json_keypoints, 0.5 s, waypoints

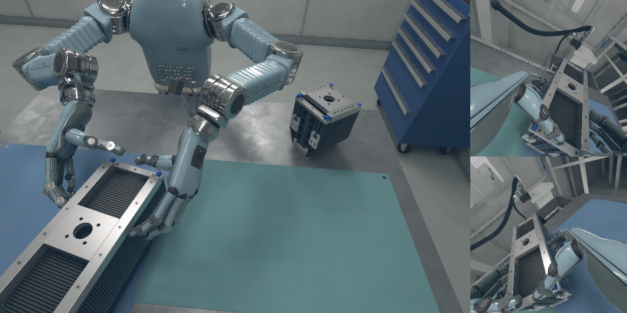R 755 -4 168, 32 86 -41, 78 -48 -40, 108, tips 16 23 126, 27 161 125, 8 157 127, -11 156 122, -28 156 103. L 783 93 166, -3 -89 -46, -91 -16 37, 108, tips 16 -23 126, 28 -165 123, 9 -162 126, -11 -156 122, -28 -156 103. Camera 1101 287 622, -69 -3 -72, -8 100 3
{"right": {"points": [716.6, -106.9, 216.9, 704.9, 26.6, 193.5, 805.0, -34.9, 142.7], "thumb": [16.1, 22.8, 126.3], "index": [26.7, 161.0, 125.0], "middle": [8.3, 156.8, 127.2], "ring": [-11.4, 155.8, 122.5], "little": [-28.0, 155.8, 103.0]}, "left": {"points": [786.2, 200.0, 221.1, 724.4, 83.0, 190.0, 841.2, 103.9, 142.1], "thumb": [16.1, -22.8, 126.3], "index": [27.9, -164.9, 123.2], "middle": [8.5, -161.5, 125.6], "ring": [-11.3, -155.9, 122.4], "little": [-27.9, -155.8, 103.1]}}

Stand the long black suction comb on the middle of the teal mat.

{"right": {"points": [656.9, -79.7, 224.0, 636.9, 52.0, 203.1, 738.1, 2.3, 154.2], "index": [26.5, 131.4, 134.1], "middle": [7.2, 146.7, 129.3], "little": [-28.0, 155.9, 103.0]}, "left": {"points": [722.1, 198.9, 229.5, 652.9, 87.2, 200.7, 765.4, 95.9, 154.4], "index": [26.3, -127.7, 134.0], "middle": [7.0, -140.5, 130.7]}}
